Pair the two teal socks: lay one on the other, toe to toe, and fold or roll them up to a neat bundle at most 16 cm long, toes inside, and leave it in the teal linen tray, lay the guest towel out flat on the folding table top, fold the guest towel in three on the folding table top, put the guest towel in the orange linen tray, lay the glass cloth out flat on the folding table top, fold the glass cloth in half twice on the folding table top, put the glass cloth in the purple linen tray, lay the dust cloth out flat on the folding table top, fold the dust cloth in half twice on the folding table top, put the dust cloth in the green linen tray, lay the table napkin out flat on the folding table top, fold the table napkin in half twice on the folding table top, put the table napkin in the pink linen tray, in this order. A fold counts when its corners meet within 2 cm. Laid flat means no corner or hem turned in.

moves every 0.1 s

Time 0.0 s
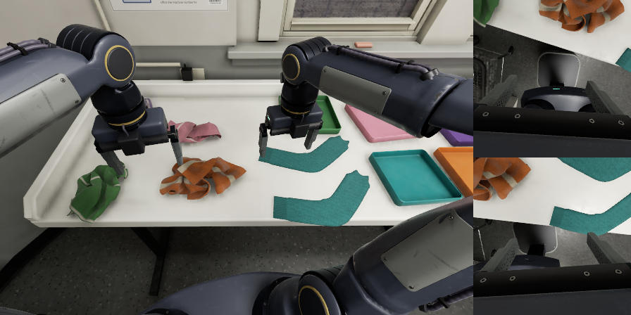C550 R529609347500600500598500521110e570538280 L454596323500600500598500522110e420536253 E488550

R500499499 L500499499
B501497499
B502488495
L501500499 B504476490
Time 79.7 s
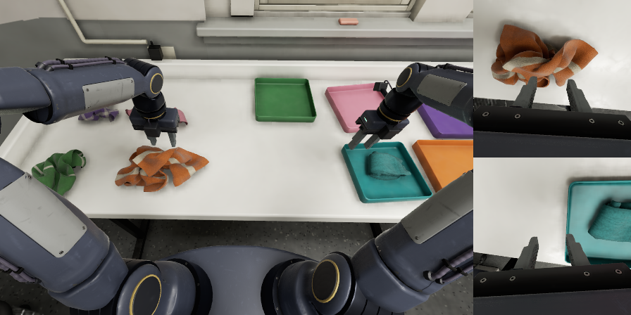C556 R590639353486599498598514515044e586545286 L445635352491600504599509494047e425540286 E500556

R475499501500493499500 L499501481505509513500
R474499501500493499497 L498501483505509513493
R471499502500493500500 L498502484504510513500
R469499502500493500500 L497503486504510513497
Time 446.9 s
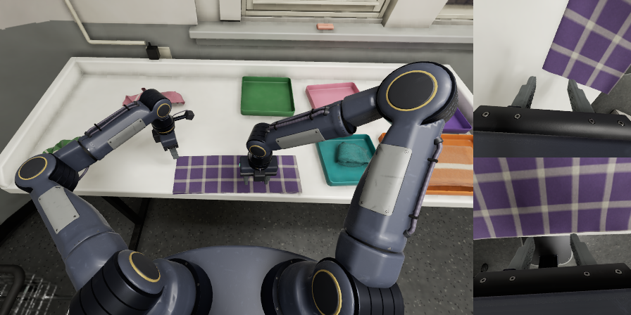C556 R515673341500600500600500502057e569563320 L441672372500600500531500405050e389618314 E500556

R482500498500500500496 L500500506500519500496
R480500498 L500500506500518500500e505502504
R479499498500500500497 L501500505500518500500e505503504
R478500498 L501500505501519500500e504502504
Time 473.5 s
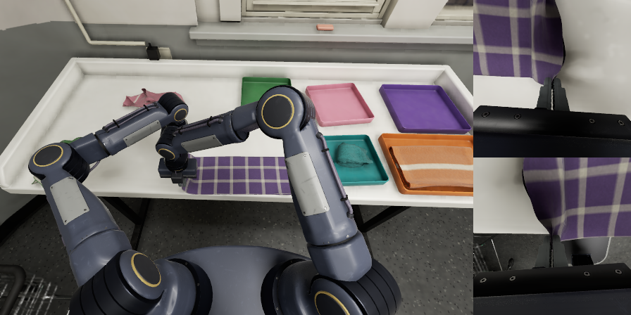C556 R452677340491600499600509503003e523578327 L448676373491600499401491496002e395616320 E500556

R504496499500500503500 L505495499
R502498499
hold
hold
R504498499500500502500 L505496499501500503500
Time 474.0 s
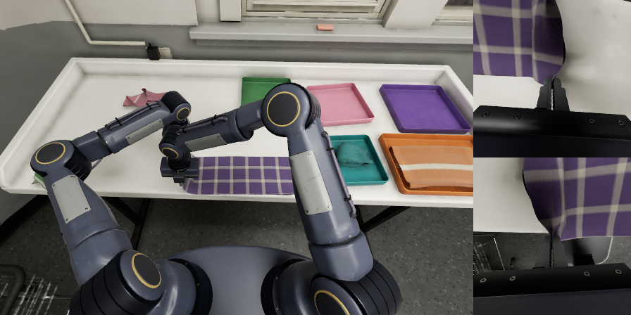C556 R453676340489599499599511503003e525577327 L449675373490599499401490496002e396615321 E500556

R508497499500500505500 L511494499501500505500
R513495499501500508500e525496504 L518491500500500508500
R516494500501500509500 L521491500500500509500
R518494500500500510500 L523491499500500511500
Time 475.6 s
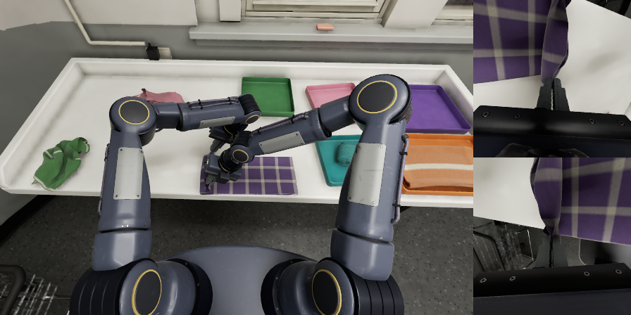C556 R475673341450587499587550501003e565575329 L477670373449586499414449498002e441596337 E500556

hold
hold
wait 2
R499500499
hold
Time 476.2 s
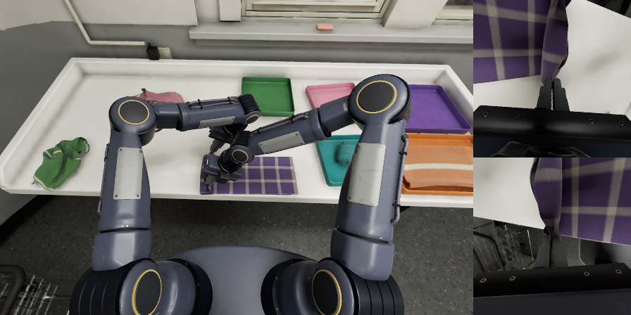C556 R475673341450587499587550501003e565575329 L477670373449586500414449498002e441596337 E500556

hold
hold
B500497500
B500488500
B500474500
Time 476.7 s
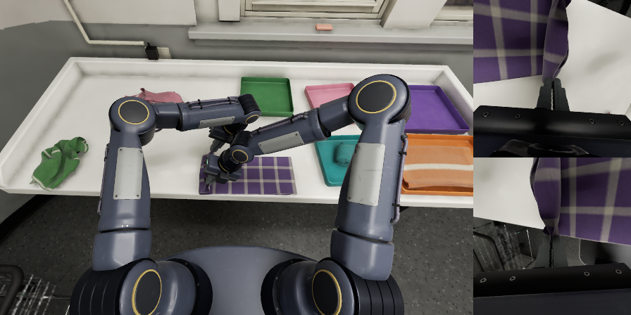C556 R475673341450587500587550501003e565575329 L477670373450586500414450498002e441596337 E500556

L502499499 B500460500
B500449500
B500441500
B500437500
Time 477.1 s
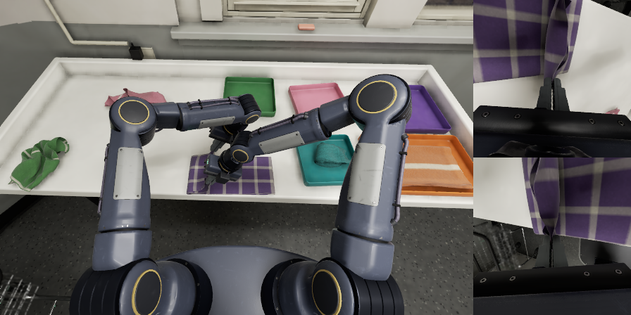C556 R475673341450587500587550501003e566575329 L477670373449586500414449498002e441596337 E500556

B500435500
B500437500
B500441500
B500449500
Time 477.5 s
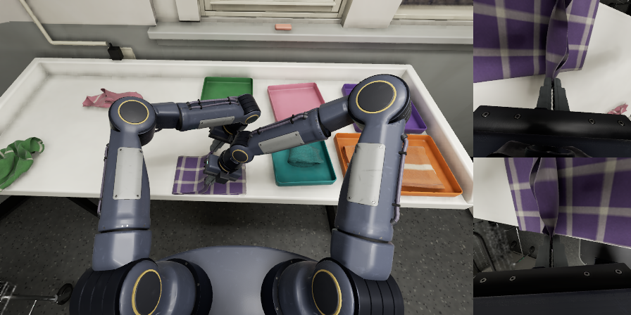C556 R475673341450587500587550501003e562575329 L476670373449586500414449498002e437596337 E500556

B500460500
B500475500
B500488500
hold
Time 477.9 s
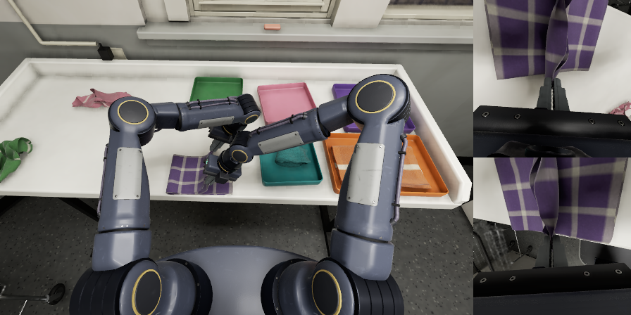C556 R474673341450586499586550501003e564575329 L476670373449586500414449498002e439596337 E500556

hold
hold
hold
hold
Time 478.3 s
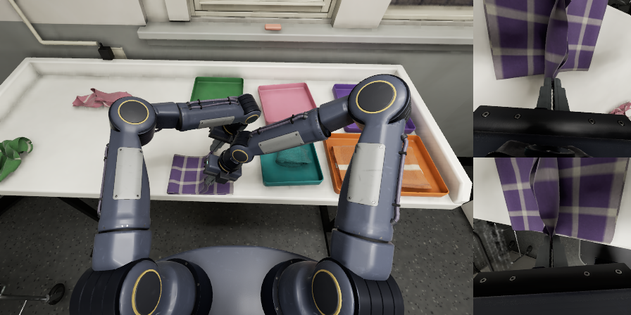C556 R475673341450587500587550501003e565575329 L477670373449586500414449498002e440596337 E500556

hold
R504499499500500501500 L505499499500500501500
R508499499500500502500 L510498499500500502500e517497501
R513499499500500504500 L516500500500500504500e526496500
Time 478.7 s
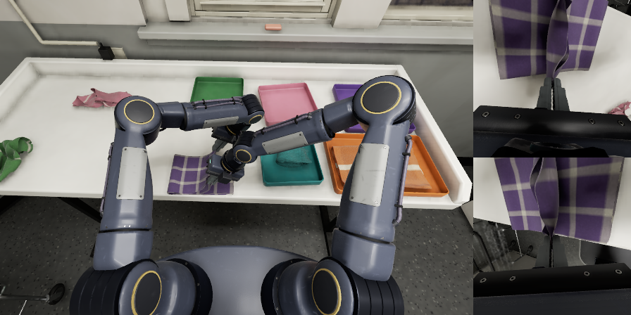C556 R477673341448586499586552501003e568576328 L479670373448585499415448498002e443596338 E500556

R515500499500500505500 L518502501500501504500e529501501
R515501499500501505500 L518505501500501504500
R513502499500501504500 L515505501500501505500
R511503499500501504500 L513507500500500505500e527507499
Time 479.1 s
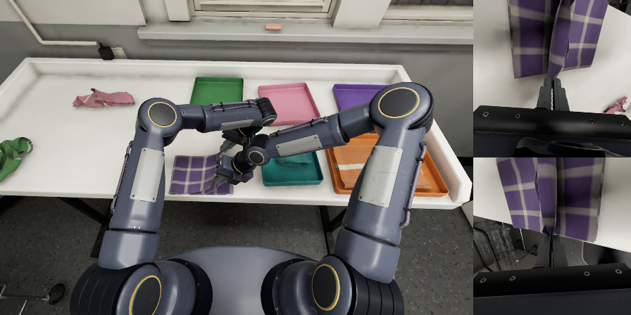C556 R483674341443582500582557500003e576578327 L486672374442582499418442500002e454597338 E500556

R509504499500500505500 L512507500500500505500e527503498
R508505498500500504500 L510508500
R507506499500500503500 L507510499501501503500
R504510499 L505513498
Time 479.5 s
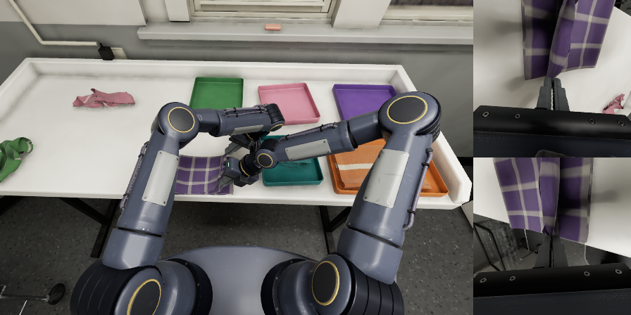C556 R486677341439579500579561500003e583583327 L490677374438579500421438500002e463600337 E500556

R503513499 L504515499
R502515499 L502516499
R501515499 L500515499
R500513499 L499512499
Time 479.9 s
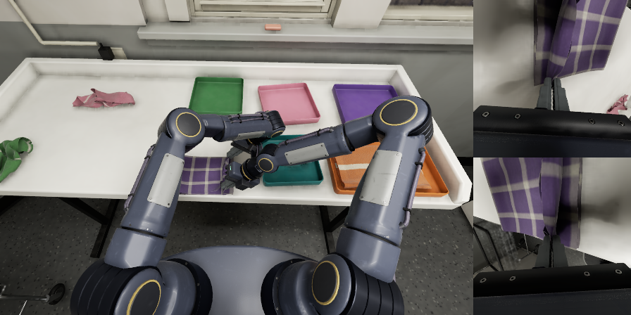C556 R487683341439579500579561500003e583587328 L491683374438578500422438500002e466604337 E500556

R499508499 L499508499
R499504498
hold
hold
hold
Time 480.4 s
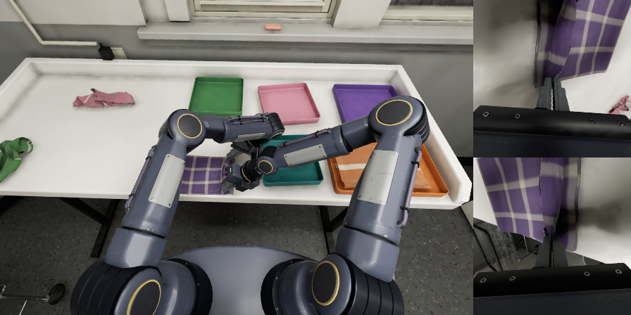C556 R487685341439579500579561500003e582588329 L491685374438578500422438500002e466605338 E500556

R499500499
hold
R499501499 L499501499
R499502499
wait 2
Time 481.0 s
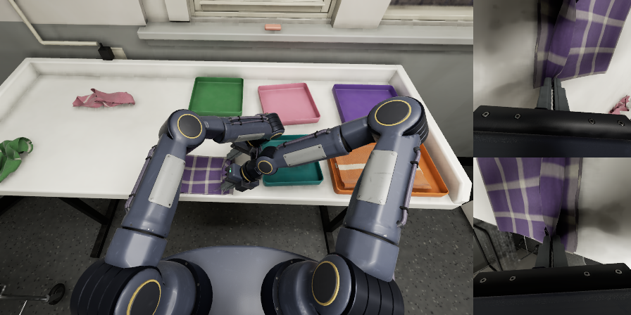C556 R487685341438579500579562500003e582588330 L491685374438578500422438500002e466605338 E500556

R498499499500500500514 L497497499500500500514
R497497499500500500509 L496494499
R499494499 L497491499
R502492498 L501490499500500500515
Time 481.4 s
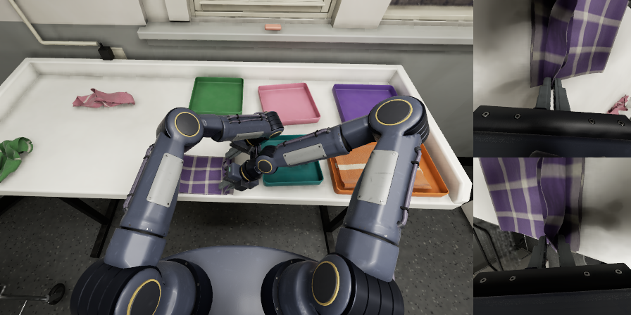C556 R487684341438579500579562500016e582588329 L490683374438579500421438500011e465604338 E500556

R507490498 L506489499
R510489498 L510489499
R511488500 L512489499
R510488500500500499500 L511489498500500499500
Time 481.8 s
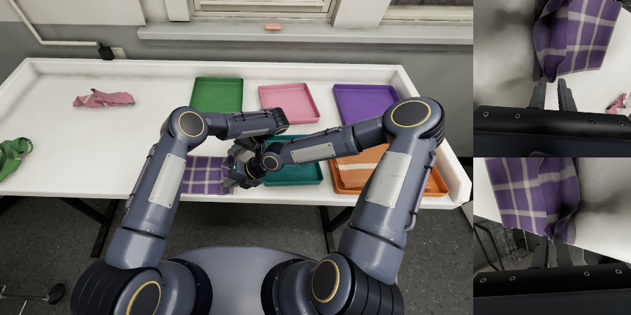C556 R491679341438579500579562500012e586586326 L494679374438579500421438500017e468602337 E500556

R507488499500500496500e503489493 L508488498500500496500
R505488498500500492505e491479495 L505488499500500492505
R502489498500500487500e477471497 L503488499500500487500
R502488499500500483503e468467497 L502488499500500483500
